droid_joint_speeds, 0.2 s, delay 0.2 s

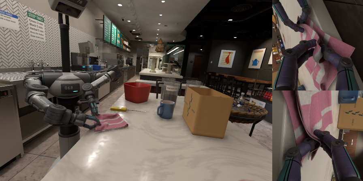R joints 86 4 77 25 -10 -54 -85, 513 31 893, 23 90 -38, 10 36 93, 0, tips 0 -4 97, 8 0 98, -8 1 98. L joints 114 21 59 113 42 65 -73, 432 46 901, 83 -7 -56, -56 5 -83, 2, tips 0 7 96, 8 -6 96, -8 -6 96. Torso joints 227. Camera 1007 -164 1176, -76 61 -22, 61 79 8

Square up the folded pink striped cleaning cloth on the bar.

[-0.01, -0.02, 0.00, -0.04, 0.00, -0.02, 0.00, 1.00, 0.000, 0.000, 0.000, 0.000, 0.000, 0.000, 0.000, 0.000, 0.000, 0.02, -0.03, 0.02, 0.11, 0.01, 0.10, 0.08, 0.87, 0.000, 0.009, 0.003, 0.000, -0.009, 0.004, 0.000, -0.017, 0.003, 0.000]
